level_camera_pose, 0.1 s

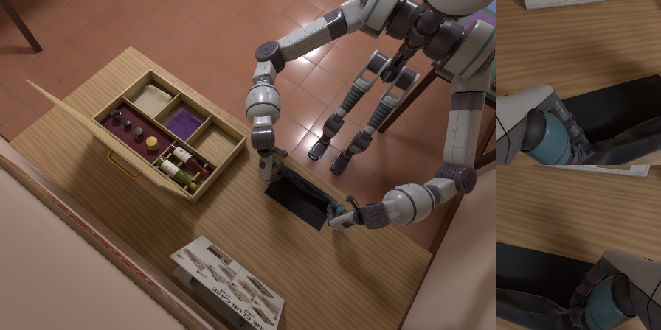R 251 1304 539, 67 72 19, -47 61 -63, 0, tips 22 52 151, 30 68 154, 6 67 153. L 465 1304 381, 0 71 70, 47 -62 63, 0, tips 18 -48 153, 29 -61 154, 6 -58 153. Base. Camera 2197, 7 91 40, 100 -8 0
R563826385567572519453561437000t500500500i500500500m500500500 L616826345500571570547438563000t500500500i500500500m500500500 B500500500

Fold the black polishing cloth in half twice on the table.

R561827383570568522455566440000t501506498i499493498m500500499 L615827344502568573545434560000t505487496i500508497m500502499
